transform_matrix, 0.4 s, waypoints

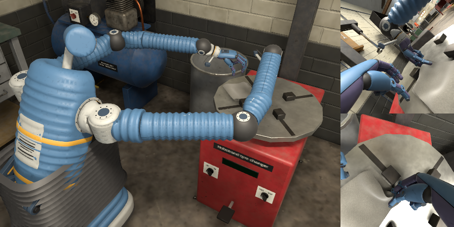R 794 -621 704, -39 43 -82, 62 -53 -58, 0, tips 13 33 144, 25 45 144, 6 47 143, -9 36 58. L 855 -499 759, 26 -45 -86, -33 79 -52, 38, tips 15 -15 144, 24 -68 142, 6 -68 142, -9 -31 70. Camera -512 -952 1584, 66 43 -62, 54 -84 -1
right matrix: 0.677 0.623 -0.392 0.794 0.734 -0.529 0.426 -0.621 0.057 -0.576 -0.815 0.704; gripper: 0.000; thumb: 0.013 0.033 0.144; index: 0.025 0.045 0.144; middle: 0.006 0.047 0.143; ring: -0.009 0.036 0.058
left matrix: -0.907 -0.334 0.256 0.855 -0.417 0.789 -0.450 -0.499 -0.051 -0.515 -0.856 0.759; gripper: 0.038; thumb: 0.015 -0.015 0.144; index: 0.024 -0.068 0.142; middle: 0.006 -0.068 0.142; ring: -0.009 -0.031 0.070

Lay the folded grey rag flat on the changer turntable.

right matrix: 0.677 0.624 -0.392 0.794 0.734 -0.529 0.426 -0.622 0.058 -0.576 -0.816 0.705; thumb: 0.018 0.077 0.133; index: 0.017 0.024 0.131; middle: 0.004 0.025 0.129; ring: -0.009 0.035 0.058
left matrix: -0.910 -0.386 0.153 0.856 -0.415 0.835 -0.362 -0.477 0.012 -0.393 -0.920 0.790; middle: 0.006 -0.069 0.142
